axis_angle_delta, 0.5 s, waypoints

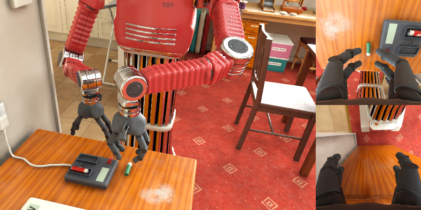R 359 -155 736, 0 0 -100, 0 100 0, 126, tips 18 -74 147, 18 74 147, -18 74 147, -18 -74 147. L 563 52 858, -1 0 -100, 4 -100 0, 33, tips 18 25 147, 18 -24 146, -18 -24 146, -18 24 146. Camera 1155 217 1410, -84 -13 -52, -20 98 8

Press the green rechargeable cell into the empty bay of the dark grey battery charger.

right position: 0.1 0.0 0.0
left position: 0.0 0.0 -0.6; rotation: -0.50 -0.86 -0.12 0.5; gripper: 3.4; thumb: 0.0 0.0 0.0; index: 0.0 0.0 0.0; middle: 0.0 0.0 0.0; ring: 0.0 0.0 0.0
